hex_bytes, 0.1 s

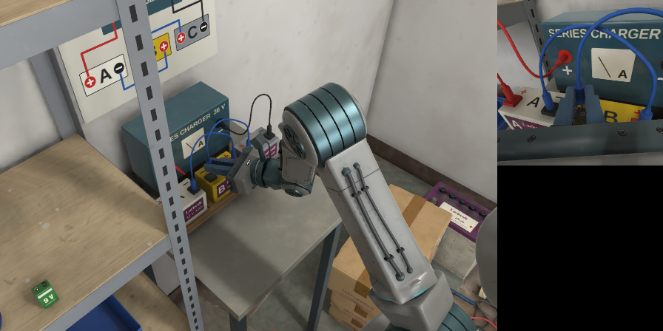R -93 772 753, -88 24 40, 42 0 91, 12. Base. Camera 907, 0 72 70, 100 1 0

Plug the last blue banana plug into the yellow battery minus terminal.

7E9802800800800800FFF800800800
